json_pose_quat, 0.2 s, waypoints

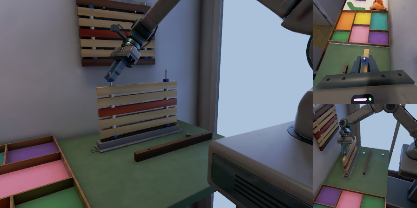R 613 271 257, -20 64 -74, 96 29 0, 23. Base. Camera -103 461 315, 87 -45 -21, -46 -89 -1
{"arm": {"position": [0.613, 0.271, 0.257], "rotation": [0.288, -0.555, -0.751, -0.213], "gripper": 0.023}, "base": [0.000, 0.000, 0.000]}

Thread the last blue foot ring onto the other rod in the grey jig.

{"arm": {"position": [0.613, 0.271, 0.242], "gripper": 0.018}}
